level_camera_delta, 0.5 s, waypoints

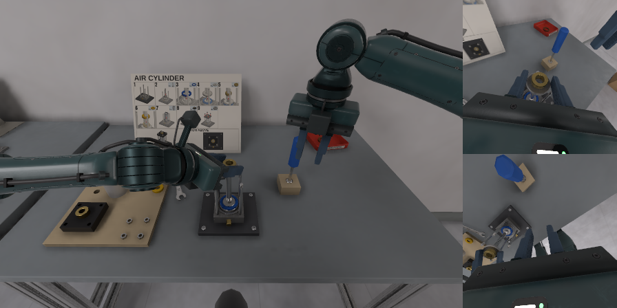R 164 265 335, 1 100 0, 90 -1 -43, 28. L -5 305 352, 61 50 61, 70 0 -71, 47. Base. Head 0 38. Camera 496, 0 62 79, 100 0 0

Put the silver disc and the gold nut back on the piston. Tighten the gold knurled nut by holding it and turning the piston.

R501499499500611501500 L498523501500500500491 B500500500 E501499
